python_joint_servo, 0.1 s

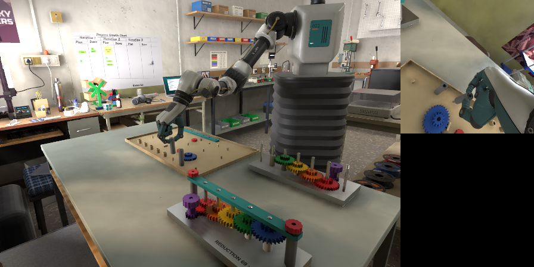R joints 25 35 67 12 -64 32, 520 -572 889, 0 0 -100, 75 -66 0, 5, tips 18 32 107, 18 59 109, 6 44 66, -10 42 59, -22 41 53. Torso joints 405. Base. Camera 1265 -348 1160, -94 -16 -30, -16 99 -3
arm.servo_j([0.440, 0.607, 1.176, 0.209, -1.109, 0.566])
arm.gripper.move(0.005)
arm.move_thumb(0.018, 0.032, 0.107)
arm.move_index(0.018, 0.059, 0.109)
arm.move_middle(0.006, 0.044, 0.066)
arm.move_ring(-0.010, 0.042, 0.059)
arm.move_little(-0.022, 0.041, 0.053)
torso.move(0.405)
base.move(0.000, 0.000, 0.000)

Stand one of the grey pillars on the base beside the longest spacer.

arm.servo_j([0.415, 0.637, 1.304, 0.235, -1.212, 0.587])
arm.gripper.move(0.001)
arm.move_thumb(0.017, 0.033, 0.106)
arm.move_index(0.018, 0.054, 0.107)
arm.move_middle(0.006, 0.044, 0.068)
arm.move_little(-0.021, 0.040, 0.055)
